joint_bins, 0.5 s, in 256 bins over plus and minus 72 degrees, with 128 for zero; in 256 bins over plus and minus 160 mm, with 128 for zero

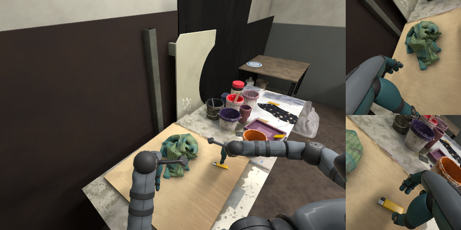R joints 80 -3 -99 68 -134 80 -71, 533 76 95, 6 13 -99, 90 -44 0, 49, tips 15 15 124, 23 79 125, 6 79 125, -10 40 66, -22 39 59. L joints -7 60 46 120 71 -98 7, 352 401 247, 0 0 -100, -100 0 0, 96, tips 15 12 123, 21 -106 124, 4 -106 125, -13 -107 122, -28 -104 102. Torso joints 649. Camera -48 347 803, 81 -2 -58, -5 -100 -3

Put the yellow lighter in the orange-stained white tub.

114 125 129 117 116 121 127 132 128 128 128 128 128 128 128 128 128 128 128 128 128 128 128 128 128 128 128 128 128 128 255 128 128 128 128 128 128 128 128 128 128 128 128 128 128 128 128
